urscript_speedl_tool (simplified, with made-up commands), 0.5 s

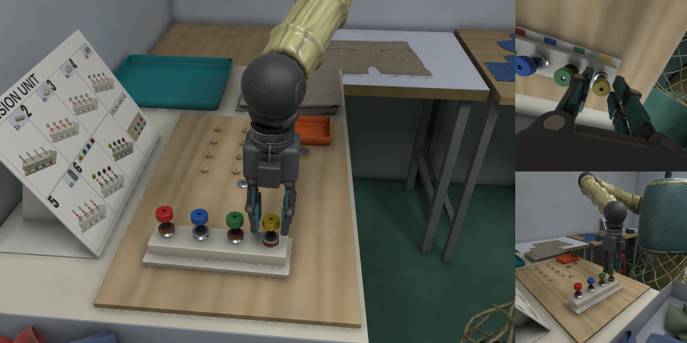R 21 517 601, 0 100 0, 99 0 -13, 35. Base. Camera 1426, 0 58 81, 100 0 0

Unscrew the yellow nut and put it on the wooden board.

speedl(in_tool([-0.002, 0.000, 0.002, 0.00, -0.01, 1.92]), a=5)
rq_move(174)
set_base([0.000, 0.000, 0.000])
